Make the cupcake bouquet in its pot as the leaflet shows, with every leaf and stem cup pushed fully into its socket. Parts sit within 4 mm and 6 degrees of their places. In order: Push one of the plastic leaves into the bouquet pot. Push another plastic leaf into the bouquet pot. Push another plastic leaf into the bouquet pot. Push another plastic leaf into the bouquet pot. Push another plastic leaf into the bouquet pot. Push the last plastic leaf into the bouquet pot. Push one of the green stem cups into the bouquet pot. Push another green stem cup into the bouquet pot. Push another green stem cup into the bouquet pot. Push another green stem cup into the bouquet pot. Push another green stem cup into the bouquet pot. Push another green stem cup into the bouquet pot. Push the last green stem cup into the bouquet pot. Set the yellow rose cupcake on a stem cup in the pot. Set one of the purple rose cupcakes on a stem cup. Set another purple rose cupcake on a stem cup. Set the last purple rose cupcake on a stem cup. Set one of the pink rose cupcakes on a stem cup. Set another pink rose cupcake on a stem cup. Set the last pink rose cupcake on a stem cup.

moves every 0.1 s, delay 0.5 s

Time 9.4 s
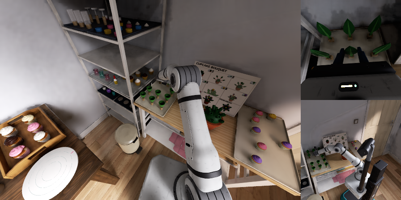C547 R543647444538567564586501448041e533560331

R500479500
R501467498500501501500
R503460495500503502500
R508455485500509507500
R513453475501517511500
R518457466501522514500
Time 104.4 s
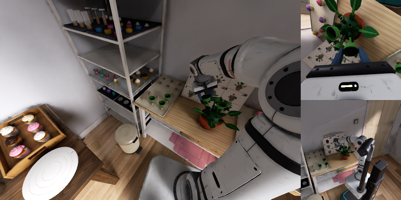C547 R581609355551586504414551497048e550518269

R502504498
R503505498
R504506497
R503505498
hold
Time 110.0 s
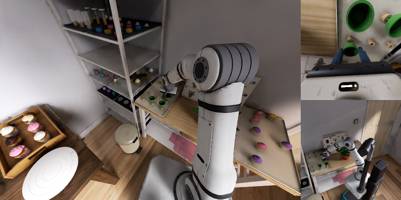C547 R532644392514594532405504531048e540531302

hold
R500489500
R501476499
R502464499
R504456498501501501500
R511449492501505503500
R521446484501508505500
R530449478501510507500
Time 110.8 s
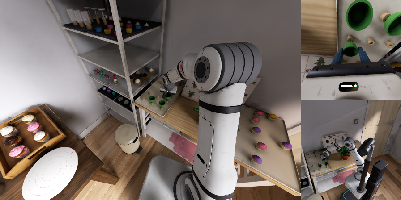C547 R532641392514594532405503531048e540531301

R535455473502511508500
R540462469502511509500
R545467466501511508500
R547473466501511508500
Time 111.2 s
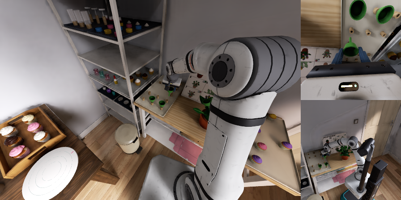C547 R538618388512594532407499537048e544523286

R547477465501511508500
R548480463501510507500
R549483462501510507500
R550486462501511507500
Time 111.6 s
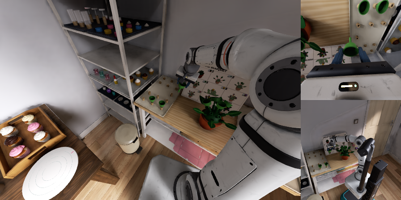C547 R555601376505594533415486551048e550518267

R550489463501511507500
R550493463501511508500
R551496462501511508500
R552500461501511508500
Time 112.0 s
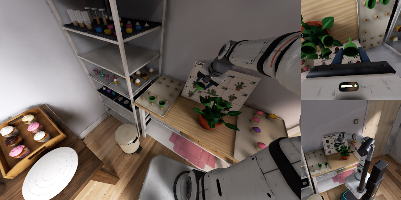C547 R573592362499594535425476561048e550517256

R552506462501512508500
R548518464502513509500
R541529469502513509500
R522537483501509507500
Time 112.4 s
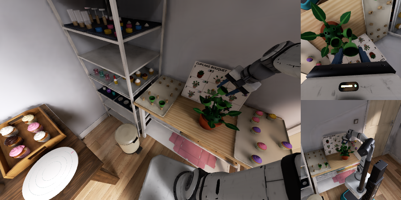C547 R598587345493592538441465573048e548517249

R504538497500505504500
R494530504499503501500
R493519505
R495511504
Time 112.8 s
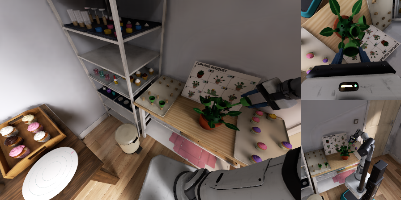C547 R617592331488590543458456580048e551517252

R497506503
hold
hold
hold
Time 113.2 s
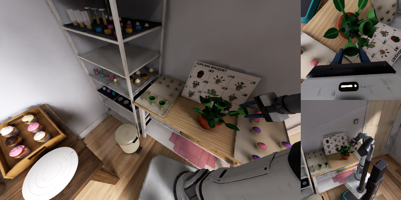C547 R619605330487589544466454582048e557517255

R500501500
R499503501500500501500
R498504502
R498504502
R497505502
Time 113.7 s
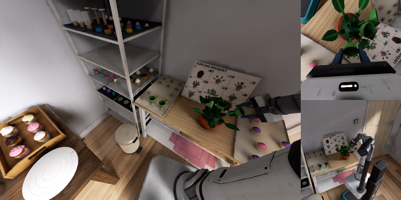C547 R617608331487589544466455582048e558517256

R496506502
R497504502
hold
hold
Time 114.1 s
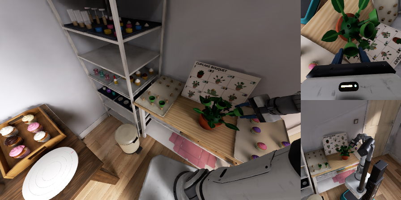C547 R617609331486589544467454583048e558517257

hold
R498504501
R495509503
R495509504
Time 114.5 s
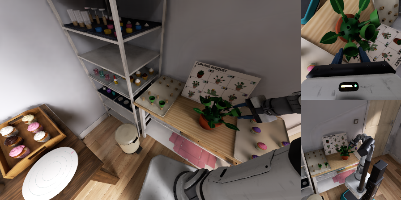C547 R616611332486589544467454582048e558517257

R496506503
R497504501
R498503501500500500515
R499502501500500500510
hold
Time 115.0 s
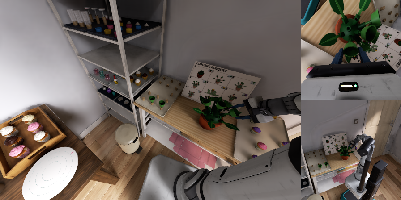C547 R614614333486589544467454583048e559517258

hold
hold
hold
R502490494
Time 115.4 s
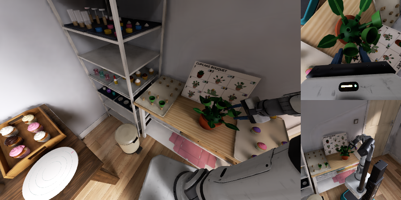C547 R613615334486589544467454583059e559518258

R501479491
R488472495498501499500
R473472504496503499506
R458479515495505498500
R450489522494506497500
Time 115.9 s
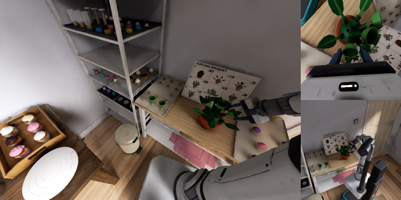C547 R613615333486589544467454583058e558517257

R447496525493506497500
R446500526493506497500
R446503527494506498500
R446504529494506498500
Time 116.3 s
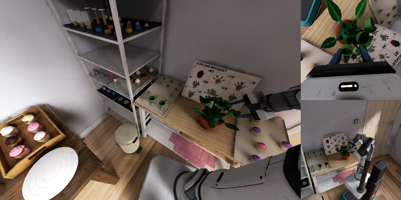C547 R606604333489591541469458585058e548517249

R446506529494505498500
R446508529494505498500
R447510528495505498500
R447511528495505498500
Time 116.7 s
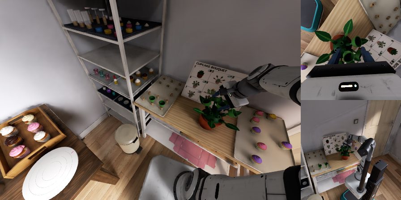C547 R583602343498595532475469592064e546517245

R446513528494505498500
R446515528494506498500
R448517528494506498500
R449518528494505498500
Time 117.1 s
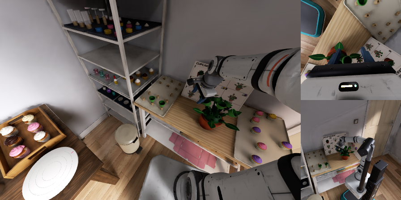C547 R559605355504597523482478596064e549517255

R450520528493505498500
R451523527493506498500
R453527526494506497500
R456529524494506497500
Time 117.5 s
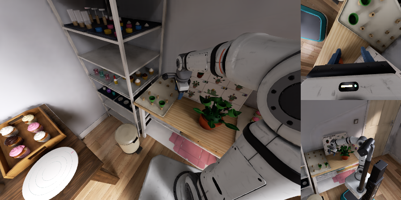C547 R536610367510599514490487599064e544520274

R465530518495505498500
R477529512
R490525506499501500500
R499519502
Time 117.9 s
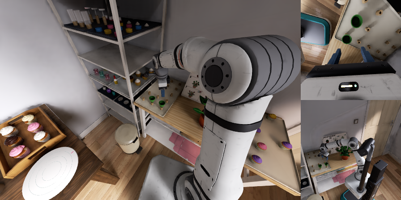C547 R514619378515599503498497600064e532529295

R502511500
hold
hold
hold
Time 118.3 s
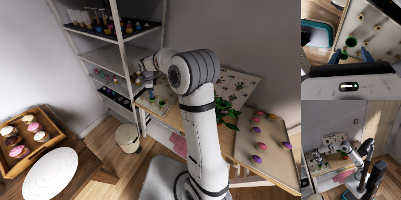C547 R501632385518598496504503600064e524538307

R502508500
R503516499
R503518499
R503514500500500501460
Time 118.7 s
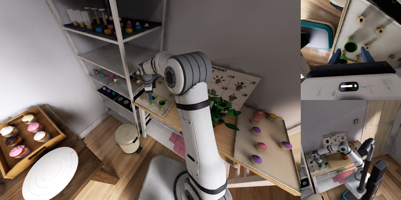C547 R501636385518598496504504600064e524539308

R502509500500500501460
R501505500500500500460
R500502499500500500460
R500500499500500500460
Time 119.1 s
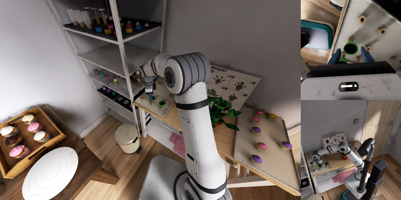C547 R502642385518598495504504600064e524540310

R500500499500500500490
R500500500500500500490
R500500500500500500490
hold
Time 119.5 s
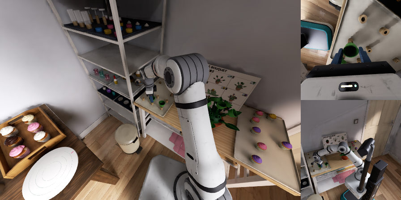C547 R503644385517598496504504600049e524541311

hold
hold
R500490500
R500479500
R501468499
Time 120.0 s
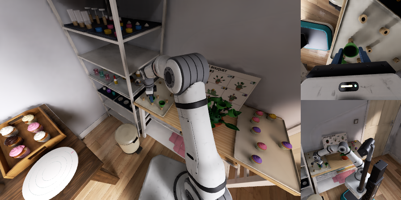C547 R503644385517598496504504600049e524541310

R505462496501501499500
R516458488503504496500
R528456478505507493500
R536460472506509492500
R539465469507510491500
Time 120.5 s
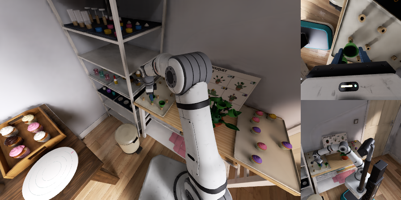C547 R503636385517598496504503600049e525538307

R542470467507510491500
R544472465506509492500
R546475464506509492500
R547479463506510491500
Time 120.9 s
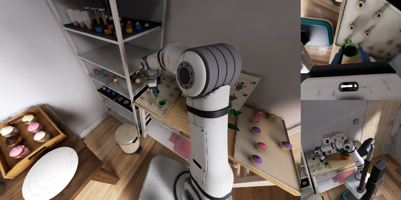C547 R514618377525597501513496599049e531528294

R547482462506510491500
R548485462506509491500
R549489462506509491500
R550494462507510491500
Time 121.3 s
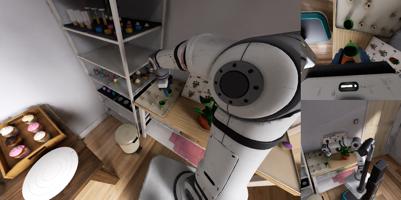C547 R533606363536593507526483595049e540520274

R551500464507510491500
R550506467507510491500
R542512477505508493500
R532516487503505495500
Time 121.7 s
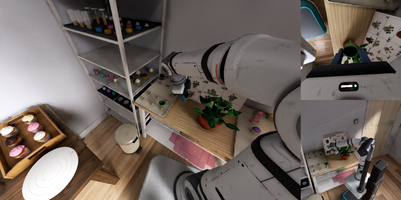C547 R554599347549587510535470589049e548517255

R521517496502503497500
R512514501501501499500
R505509502
R502505501
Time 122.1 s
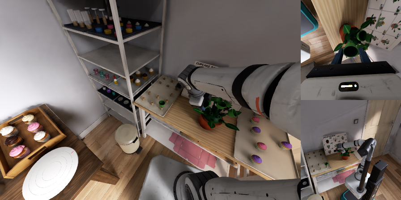C547 R574601334560580511543457579049e550517242

hold
hold
hold
R501501501
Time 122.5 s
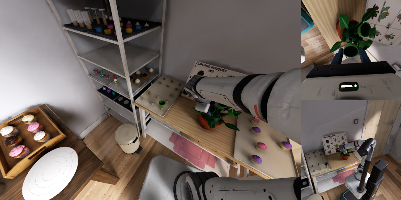C547 R580607333562578511544455578049e549517243

R503503501
R503504501
R502504501
R503505502
R504506502
R503505501
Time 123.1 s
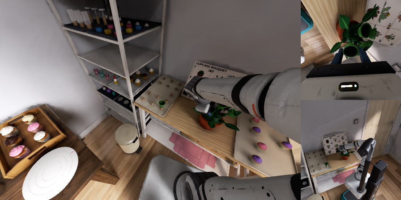C547 R581608333562578511544455578049e549517245

hold
hold
hold
R502504501
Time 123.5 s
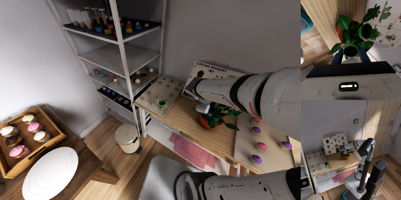C547 R582610334562578511544455578049e549517246

R505508502
R506509503
R505507502
R503504501
R501502501500500500514
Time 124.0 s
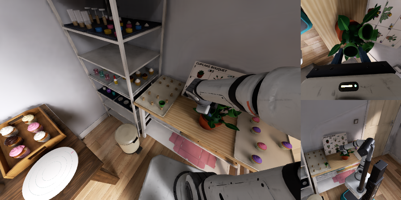C547 R583611334562578511543454578049e549517248

R501502501500500500509
hold
hold
hold
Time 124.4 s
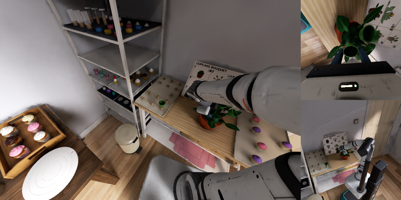C547 R585615335562578511544455578049e549517251

hold
R493491498
R483482498
R470480503498501501500
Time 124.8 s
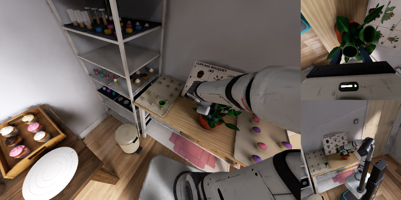C547 R585615335562578511544455578058e549517252

R460485512495501503506
R453496523492501505500
R450505529490502505500
R449512534490502506500
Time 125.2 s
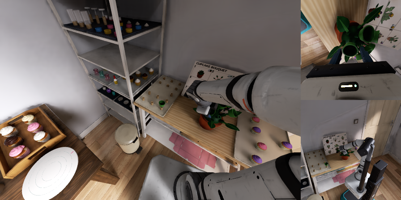C547 R582612335562578511544454578058e549517248

R450516535490501506500
R451518535490501506500
R451520536491502506500
R452522536491501506500
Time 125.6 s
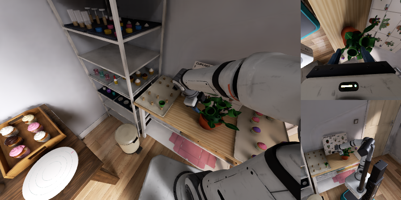C547 R563609343558582501547465581064e546517260

R454523535491501506500
R456524535491502506500
R459526533491502506500
R470528524492501505500
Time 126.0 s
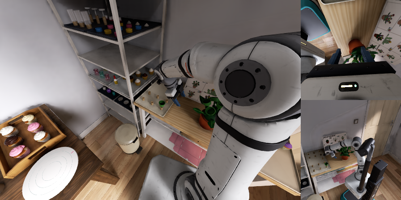C547 R541616358551585488551481584064e537523284

R483529514494501504500
R495525505
R503519499
R504510497
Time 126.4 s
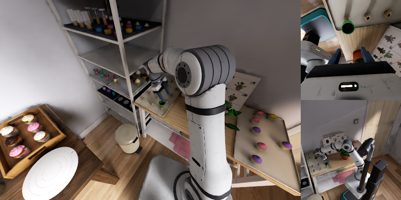C547 R522626372544586475554497584064e527536306

R502503499
hold
hold
R504507497
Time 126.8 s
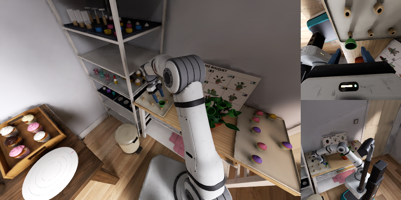C547 R518636375541586469555504583064e524543313

R507513495
R508515494
R506513495500499500460
R504508497500499500460
R502503499500500500460
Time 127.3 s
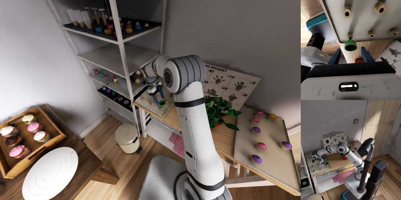C547 R519637375540586470555504583064e524543313

R501501500500500500460
R500500500500500500490
R500500500500500500490
R500500500500500500490
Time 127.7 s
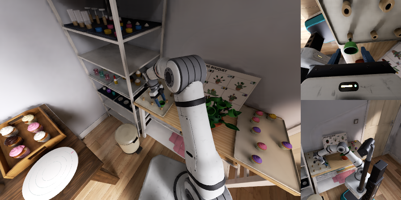C547 R522644373541586470554504584059e525543314

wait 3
R500490500
R500479499
R502468497
R506463494
R518462484
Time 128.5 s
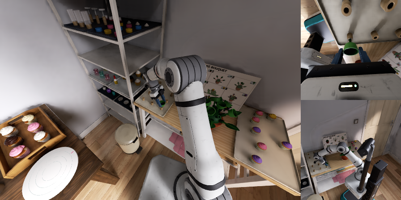C547 R522644373541586470554504584049e525544314

R530464472500502501500
R536468465502507503500
R537472463503512505500
R538476463505516506500
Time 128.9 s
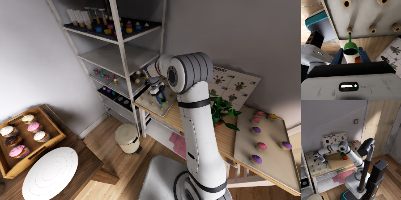C547 R523632371541586470554504584049e527538309

R538477463506518507500
R539477462507519507500
R540478462508519507500
R540478463509518506500
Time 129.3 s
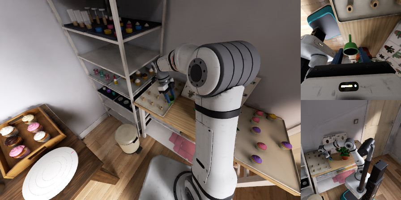C547 R536619360536588470560504580049e535529297

R539479463509518504500
R540481464509519504500
R542482465509519504500
R544484466510520502500
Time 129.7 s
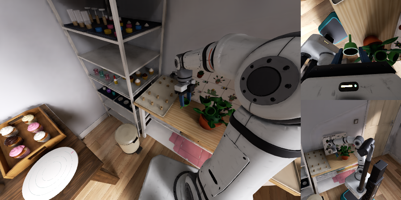C547 R556608342515595472581505559049e548519269

R545488468510521501500
R547497474511522501500
R546508483511522500500
R534519498508517499500
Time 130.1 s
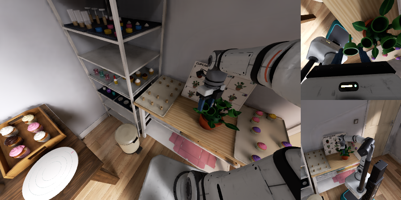C547 R574600326501599484594505535049e548517248

R519525509505510498500
R509523513
R504516510501501499500
R501509506501501500500
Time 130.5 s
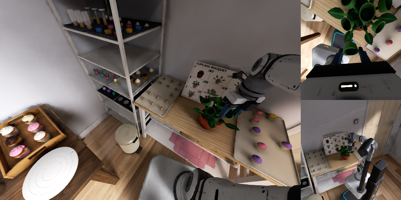C547 R594598315496600502600504504049e542517240

R500504504
hold
hold
hold
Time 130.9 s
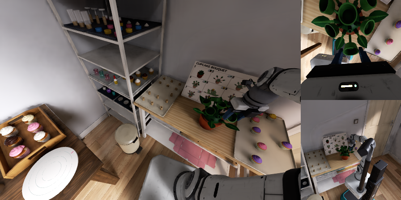C547 R599607319498600506600503495049e545517245

R501502501499500500500
R501504502
R500504503
R500504502
R500505503
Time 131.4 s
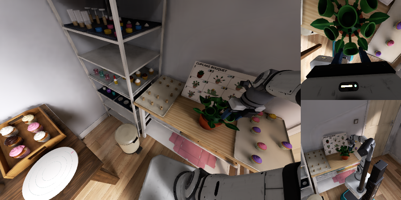C547 R599608320497600507600503494049e546517246

R501506505
R500504503
hold
hold
